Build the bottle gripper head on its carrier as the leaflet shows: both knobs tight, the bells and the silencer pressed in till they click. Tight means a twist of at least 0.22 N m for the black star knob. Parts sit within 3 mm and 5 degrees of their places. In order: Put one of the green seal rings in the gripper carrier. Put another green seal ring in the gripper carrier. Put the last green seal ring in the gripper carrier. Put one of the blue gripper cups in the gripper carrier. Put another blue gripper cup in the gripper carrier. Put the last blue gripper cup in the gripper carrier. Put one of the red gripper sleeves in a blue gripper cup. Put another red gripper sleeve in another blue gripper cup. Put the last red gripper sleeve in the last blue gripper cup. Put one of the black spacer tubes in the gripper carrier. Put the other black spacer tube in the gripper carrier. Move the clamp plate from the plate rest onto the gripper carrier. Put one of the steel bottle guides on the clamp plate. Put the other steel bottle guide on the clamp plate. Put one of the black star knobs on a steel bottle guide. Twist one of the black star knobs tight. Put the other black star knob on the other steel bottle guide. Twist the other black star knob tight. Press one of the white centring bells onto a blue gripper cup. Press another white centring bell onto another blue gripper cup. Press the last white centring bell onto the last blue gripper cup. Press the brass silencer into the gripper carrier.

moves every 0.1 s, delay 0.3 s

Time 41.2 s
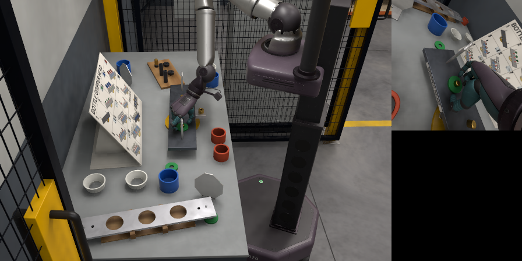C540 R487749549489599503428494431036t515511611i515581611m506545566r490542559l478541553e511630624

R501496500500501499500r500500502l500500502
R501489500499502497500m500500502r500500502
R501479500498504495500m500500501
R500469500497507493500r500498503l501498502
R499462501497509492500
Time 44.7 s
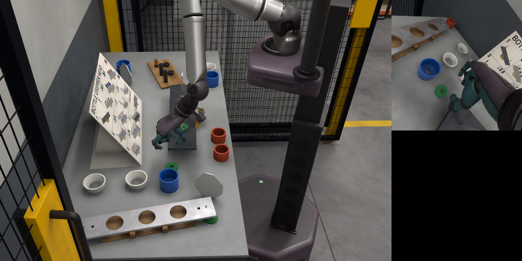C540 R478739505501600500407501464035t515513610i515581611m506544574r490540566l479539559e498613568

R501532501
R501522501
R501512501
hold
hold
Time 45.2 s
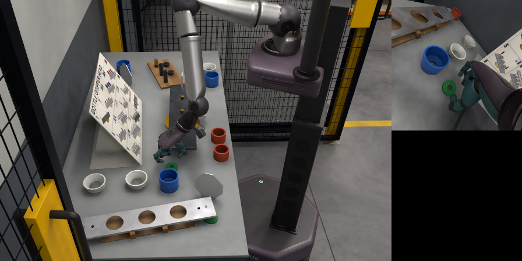C540 R478755506501600500407501464035t515513610i515581611m506544574r490540566l479539559e494629567

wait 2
R501501501
R502503500
R501506501
R501507501
R500507501
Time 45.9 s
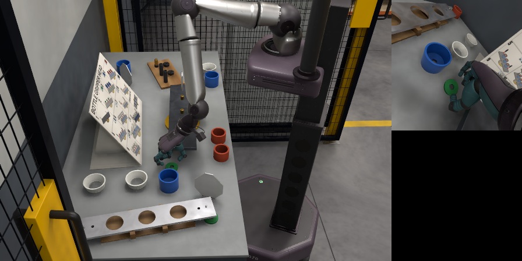C540 R478757506501600500407501464035t515513610i515581611m506544574r490540566l479539559e493632567

R501507501
R500507501
R501506501
R501505501e499508502
R502504500
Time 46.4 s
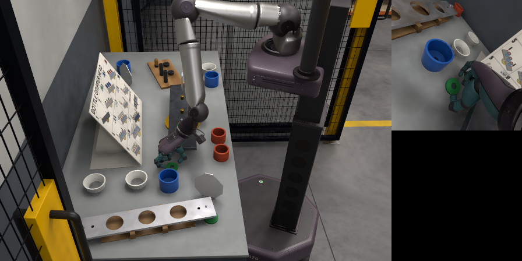C540 R478760506501600500407501464035t515513610i515581611m506544574r490540566l479539559e493635567

R502504500
R502503501
R501503501
R501502501
R501503501
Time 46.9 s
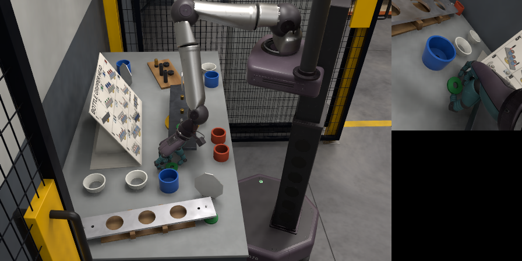C540 R478763506501600500407501464035t515513610i515581611m506544574r490540566l479539559e492638567

R502503500
R502503500
R501499501
hold
hold
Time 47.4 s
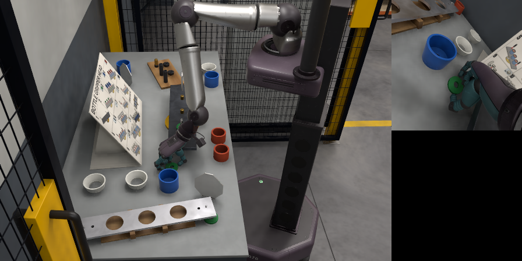C540 R478764506500600500407500464035t515513610i515581611m506544574r490540566l479539559e492639567

hold
Ri499501501
hold
R502499500t501502500i500499500
R502500500500501500500t501505500i501496499m500500498r500500498l500501499
Ri501495499m500500497r500500497l501500497
R501500500m500500497r500500497l501500497
R501500500m500500497r500500497l501501497
Rm500500497r500500497l500500498
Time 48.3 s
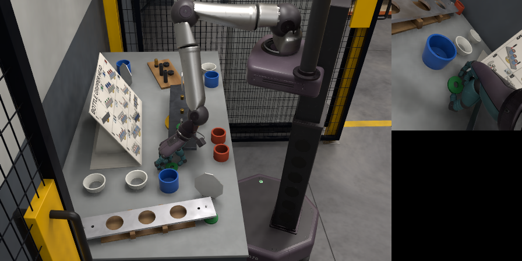C540 R478764506501600500407500464032t515514610i515579611m506544574r490540566l479539559e492639567

R501501501m500500497r500500497l500500498
Rm500500497r500500497l500500498
Ri500499499m500500497
Rt500501499m500500497r500501498l500501499
R501500501m500501498l500501499
Rt500502499r500501499
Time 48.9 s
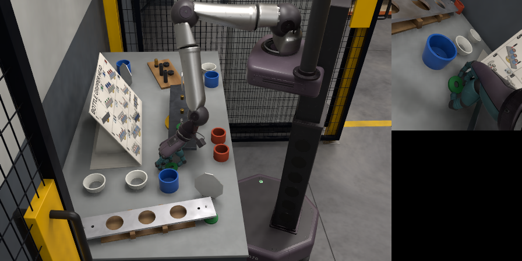C540 R478764506501600500406501465029t516517610i516576610m506544568r490540560l479539554e492639567

Rr500501499l500501499
R501500500i500499499
Rr500501499
R501500500
hold
R501501500
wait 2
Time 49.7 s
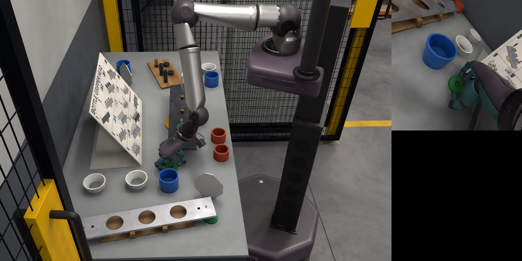C540 R478764506501600500406501465028t516517608i516576609m506545565r490542557l478541552e492639567

Rt501503498i501497498
R501500501t501504498
hold
Rt500505498i500496499
Rt500505499
R501500500
R501501500
hold
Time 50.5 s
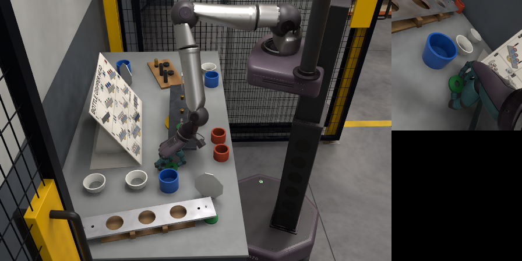C540 R478765506501600500406501465027t516518607i516576607m506545565r490542557l478541552e492640567

R502501500
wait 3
R502499501
R502496501
R501494501
R501491501
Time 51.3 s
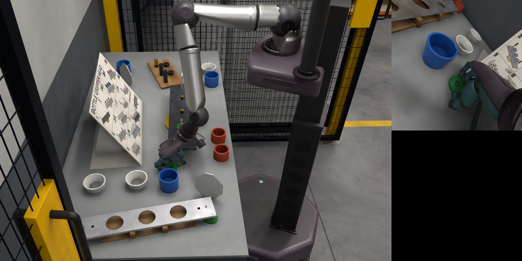C540 R478765506500600500406500465027t516518607i516575607m506545565r490542557l478541552e492640567

R501490501
R501490501
R500490500
R500491500
R501493500
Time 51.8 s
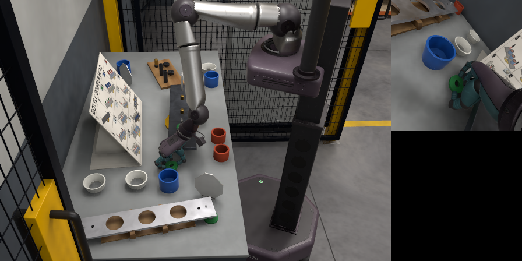C540 R478762506501600500406501465027t516519607i516576608m506545565r490542557l478541552e492638567

R501496501
hold
hold
hold
R501492500
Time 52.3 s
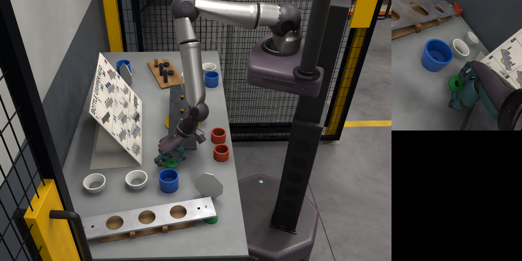C540 R478760506501600500406501465027t516519607i516576608m506545565r490542557l478541552e493635567

R500483500
R500471499
R500463500500501500500
R500458501e509462505
R501456503500501500500
R501456502
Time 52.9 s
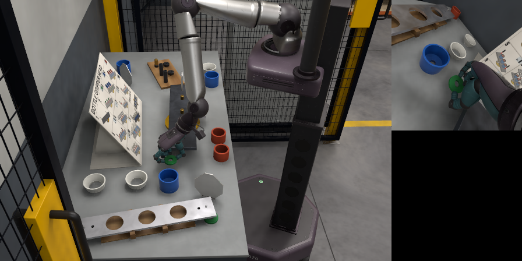C540 R478754506501600500406500465027t516519607i516576608m506545565r490542557l478541552e493630567

R500456501500501500500
R500457500
R501458501500501500500
R502460503500501500500e520463505
R503462506
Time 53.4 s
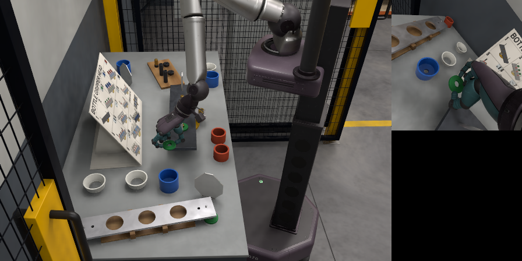C540 R477735506500600500406500466027t516519607i516576608m506545565r490542557l478541552e498613569

R505468512500502500500
R506474519500502500500
R507483528500503500500
R507489535500503500500
R507494540500503500500e510490528
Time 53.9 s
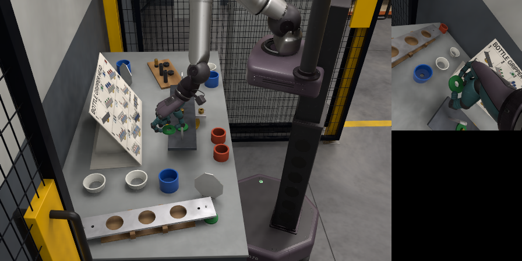C540 R478720509500600500405500468027t516519607i516576608m506545565r490542557l478541552e507597571

R508497543500503500500
R509499543500503500500
R508499543500503500500
R508499544500503500500
R507499545500503500500e514495533
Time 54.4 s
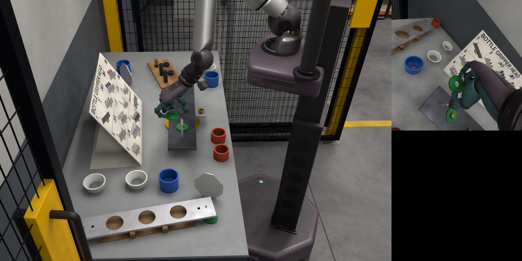C540 R480716524500600500404500472027t516519607i516576608m506545565r490542557l478541552e512591581

R507500546500504499500
R507501545
R506503544500503500500
R506506543500503500500e513505535
R506509541500503500500
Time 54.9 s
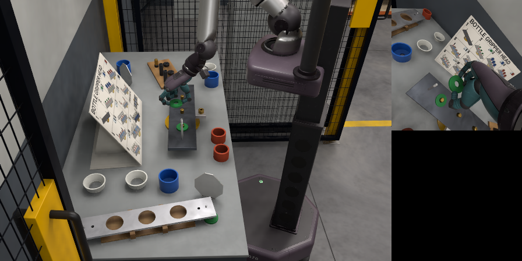C540 R483716543501600499403500477027t516519607i516576608m506545565r490542557l478541552e518588595

R506512540500503500500
R505515540
R503517540500502500500
R502519540501502500500
R502519539501502500500
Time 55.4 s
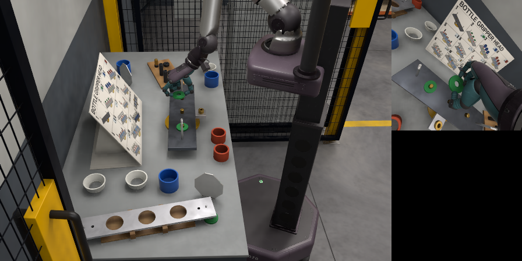C540 R485719560501600499402501481027t516519607i516576608m506545565r490542557l478541552e523590609

R502519539500502500500e514521534
R502519538500503501500
R502518539
R503517539500502501500
R504517539500502500500
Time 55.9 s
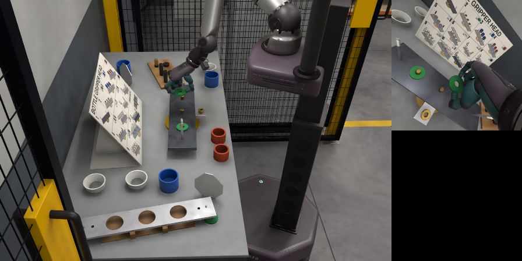C540 R485728577501600500401501484027t516519607i516576608m506545565r490542557l478541552e527598623

R504517538500502500500
R503521535500502500500
R502524531
R502526520500501500500e509528519
R502523510
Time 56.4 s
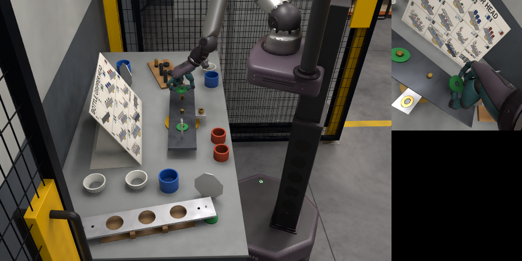C540 R486735594500600500401500487027t516519607i516576608m506545565r490542557l478541552e535606635

R501515503
hold
hold
hold
hold
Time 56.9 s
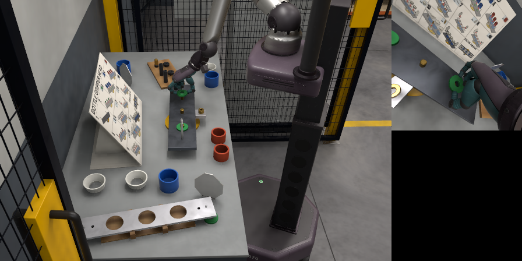C540 R486745600500600500401500488027t516519607i516576608m506545565r490542557l478541552e539616643

R501501498
R501502497
R501504497
R501504498
R501504499
R500504499
R500504499
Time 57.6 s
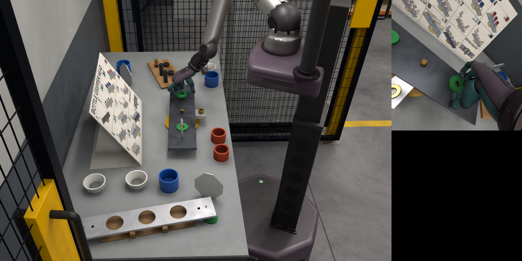C540 R486746600500600500401500488027t516519607i516576608m506545565r490542557l478541552e538618643

R500504500
R501504500
R501504500
R501499500
hold
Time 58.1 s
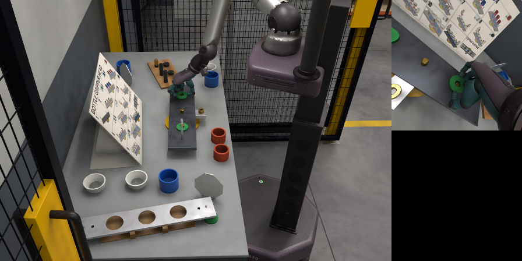C540 R486747600500600500401500488027t516519606i516575607m506545565r490542557l478541552e537619643

hold
hold
hold
hold
hold
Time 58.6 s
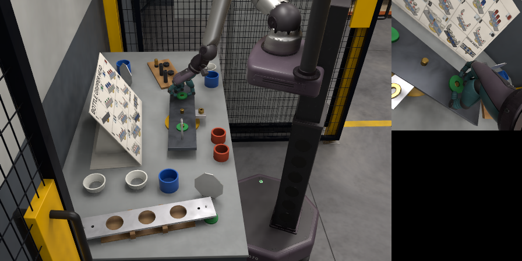C540 R486748600500600500401500488027t516519607i516575608m506545565r490542557l478541552e537620643

R501500499
R501501499
hold
R500502499
R500503500
R500503500
R501504500
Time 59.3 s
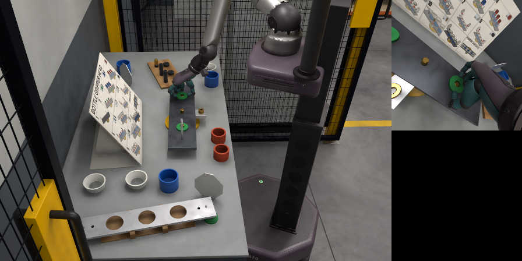C540 R486748600500600500401500488027t516519607i516575608m506545565r490542557l478541552e537620643

R501504499
R500504499
R500504499
R500503500
R500503500
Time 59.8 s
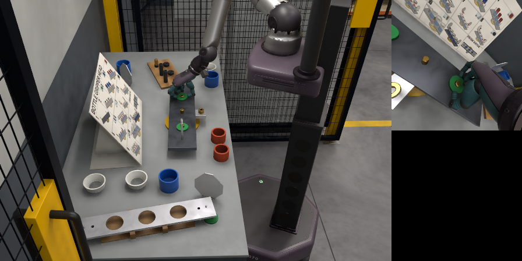C540 R486750600500600500401500488027t516519607i516575608m506545565r490542557l478541552e537621644

R500503500
R501503500
R501503500
R501504499
R500505499
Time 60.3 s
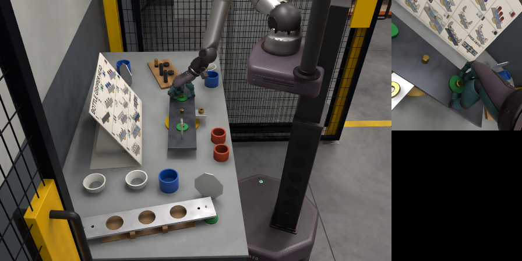C540 R486751600500600500401500488027t516518607i516575608m506545565r490542557l478541552e537623644

R501499500
Rt502504500
hold
hold
R501500499
